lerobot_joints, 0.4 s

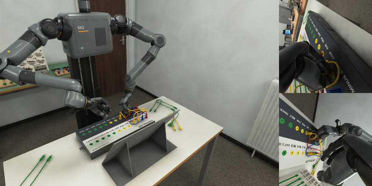R joints 11 63 -45 121 104 -42 -131, 395 -86 222, 51 54 -67, -72 69 0, 24, tips 17 27 123, 25 67 125, 6 67 124, -13 40 67. L joints 46 59 -113 119 148 33 -136, 281 138 75, 50 8 -86, -2 100 8, 3, tips 16 -32 123, 24 -51 125, 6 -50 125, -13 -42 57. Torso joints 899. Base. Camera 1104 -448 763, -68 57 -46, 63 77 2
{"right_j1.pos": 11.0, "right_j2.pos": 63.2, "right_j3.pos": -45.5, "right_j4.pos": 121.3, "right_j5.pos": 103.5, "right_j6.pos": -42.0, "right_j7.pos": -131.1, "right_grip.pos": 25, "right_thumb_x.pos": 17.0, "right_thumb_y.pos": 26.6, "right_thumb_z.pos": 123.5, "right_index_x.pos": 25.3, "right_index_y.pos": 67.1, "right_index_z.pos": 124.9, "right_middle_x.pos": 5.6, "right_middle_y.pos": 66.8, "right_middle_z.pos": 124.2, "right_ring_x.pos": -13.1, "right_ring_y.pos": 39.9, "right_ring_z.pos": 66.7, "left_j1.pos": 45.5, "left_j2.pos": 59.5, "left_j3.pos": -112.7, "left_j4.pos": 118.8, "left_j5.pos": 148.4, "left_j6.pos": 33.1, "left_j7.pos": -135.8, "left_grip.pos": 3, "left_thumb_x.pos": 16.4, "left_thumb_y.pos": -31.7, "left_thumb_z.pos": 123.3, "left_index_x.pos": 23.8, "left_index_y.pos": -51.3, "left_index_z.pos": 124.8, "left_middle_x.pos": 5.6, "left_middle_y.pos": -50.4, "left_middle_z.pos": 124.7, "left_ring_x.pos": -13.5, "left_ring_y.pos": -42.3, "left_ring_z.pos": 57.0, "t1.pos": 898.7, "forward.pos": 0.0, "left.pos": 0.0, "turn_left.pos": 0.0}

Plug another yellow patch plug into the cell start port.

{"right_j1.pos": 10.9, "right_j2.pos": 63.2, "right_j3.pos": -45.4, "right_j4.pos": 121.2, "right_j5.pos": 103.6, "right_j6.pos": -42.0, "right_j7.pos": -131.2, "right_grip.pos": 25, "right_thumb_x.pos": 16.9, "right_thumb_y.pos": 25.9, "right_thumb_z.pos": 123.2, "right_index_x.pos": 25.8, "right_index_y.pos": 67.8, "right_index_z.pos": 124.5, "right_middle_x.pos": 5.6, "right_middle_y.pos": 66.8, "right_middle_z.pos": 124.3, "right_ring_x.pos": -13.2, "right_ring_y.pos": 39.8, "right_ring_z.pos": 66.7, "left_j1.pos": 45.6, "left_j2.pos": 59.4, "left_j3.pos": -112.7, "left_j4.pos": 118.8, "left_j5.pos": 148.6, "left_j6.pos": 33.3, "left_j7.pos": -135.9, "left_grip.pos": 19, "left_thumb_x.pos": 16.5, "left_thumb_y.pos": -26.9, "left_thumb_z.pos": 123.3, "left_index_x.pos": 24.9, "left_index_y.pos": -65.3, "left_index_z.pos": 125.0, "left_middle_x.pos": 5.6, "left_middle_y.pos": -63.6, "left_middle_z.pos": 123.6, "left_ring_x.pos": -13.5, "left_ring_y.pos": -41.0, "left_ring_z.pos": 63.8, "t1.pos": 898.9, "forward.pos": 0.0, "left.pos": 0.0, "turn_left.pos": 0.0}
